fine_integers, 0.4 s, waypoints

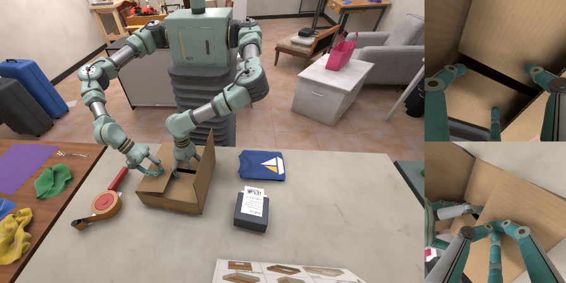R 576 -58 940, 1 64 -76, -1 -76 -64, 0, tips 0 -5 146, 5 4 146, -5 4 146. L 515 39 909, 0 -1 -100, 86 -50 0, 111, tips 0 64 147, 55 -32 147, -55 -32 146. Base. Camera 965 299 1561, -67 -21 -71, -23 97 -7
57627,-5819,94044,-24408,92,-36,0,0,-454,14642,482,375,14646,-535,377,14622,51465,3857,90904,27216,15623,-74,11085,0,6357,14658,5472,-3162,14682,-5507,-3162,14627,0,0,0

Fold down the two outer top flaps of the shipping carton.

57641,-5862,93503,-24436,102,-34,3979,0,2249,12660,-2718,-1593,11590,2599,-1495,11666,51493,3908,90639,27248,15672,-20,11160,0,6277,14668,5443,-3210,14660,-5707,-3162,14727,6,-10,-1
